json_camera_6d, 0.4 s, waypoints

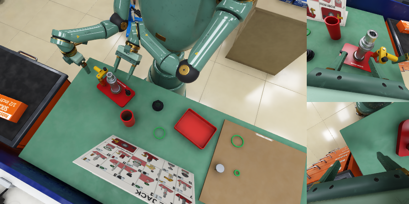R -397 -196 938, -1 37 93, 81 55 -21, 110. L -153 -137 835, -42 83 36, -85 -50 16, 68. Base. Camera 853, 1 -37 -93
{"right": {"position": [-0.397, -0.196, 0.938], "rotation": [0.585, -0.753, 0.303, 0.811, 0.546, -0.209], "gripper": 0.110}, "left": {"position": [-0.153, -0.137, 0.835], "rotation": [-0.313, 0.244, -0.918, -0.851, -0.501, 0.157], "gripper": 0.068}, "base": [0.000, 0.000, 0.000]}

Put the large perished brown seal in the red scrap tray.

{"right": {"position": [-0.397, -0.195, 0.938], "rotation": [0.585, -0.753, 0.303, 0.811, 0.546, -0.210], "gripper": 0.110}, "left": {"position": [-0.177, -0.122, 0.860], "rotation": [-0.341, 0.187, -0.921, -0.830, -0.521, 0.202], "gripper": 0.068}, "base": [0.000, 0.000, 0.000]}
